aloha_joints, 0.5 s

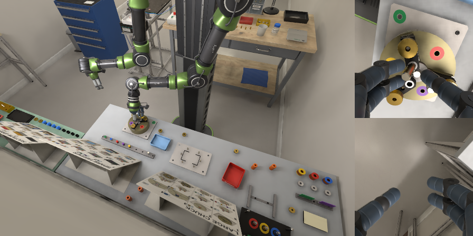R joints 51 1 92 -39 -85 -101, 276 -579 963, -1 0 -100, 64 77 0, 34, tips 0 -26 146, 12 25 147, -12 25 146. L joints -60 10 80 -38 -83 -99, 366 -146 956, -3 -1 -100, 95 31 -3, 19, tips 0 17 145, 12 -20 147, -12 -19 147. Torso joints 838. Base. Camera 762 405 1808, -48 -32 -81, -50 86 -4
[-1.046, 0.178, 1.398, -0.661, -1.447, -1.736, 0.15, 0.000, 0.017, 0.145, 0.012, -0.020, 0.147, -0.012, -0.019, 0.147, 0.899, 0.014, 1.612, -0.686, -1.485, -1.767, 0.27, 0.000, -0.026, 0.146, 0.012, 0.025, 0.147, -0.012, 0.025, 0.146, 0.838, 0.000, 0.000, 0.000]

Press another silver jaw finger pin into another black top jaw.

[-1.049, 0.174, 1.455, -0.658, -1.491, -1.765, 0.13, 0.000, 0.017, 0.145, 0.012, -0.017, 0.147, -0.012, -0.017, 0.147, 0.898, 0.014, 1.611, -0.686, -1.485, -1.767, 0.27, 0.000, -0.027, 0.146, 0.012, 0.025, 0.146, -0.012, 0.024, 0.146, 0.838, 0.000, 0.000, 0.000]
